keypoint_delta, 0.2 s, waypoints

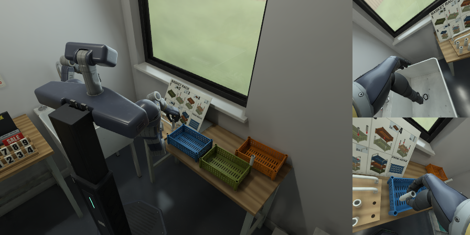R -46 942 1175, 1 100 0, 98 -1 21, 11, tips 15 34 124, 24 61 125, 6 60 125, -10 42 56, -22 41 51. L -577 738 1327, 0 100 0, -48 0 -88, 96, tips 15 12 123, 21 -106 124, 4 -106 125, -13 -107 122, -28 -104 102. Base. Camera 1138, -2 62 79, 100 3 0

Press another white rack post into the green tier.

R564494425512501501490500499t501517494i499491497m500491496r500501500l501499500 L500500501 B500500500
